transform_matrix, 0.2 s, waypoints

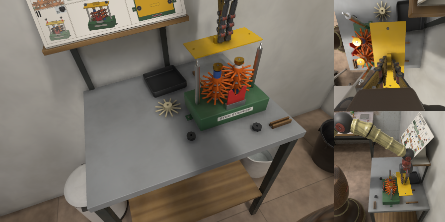R 724 -37 228, 1 0 -100, 100 8 1, 13. Base. Camera 125 263 545, 70 -9 -71, -24 -97 -11
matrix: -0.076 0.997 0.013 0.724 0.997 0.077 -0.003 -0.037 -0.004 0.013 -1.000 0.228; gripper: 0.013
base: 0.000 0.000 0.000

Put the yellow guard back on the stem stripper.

matrix: -0.076 0.997 0.001 0.680 0.997 0.076 -0.001 -0.026 -0.001 0.001 -1.000 0.266; gripper: 0.007
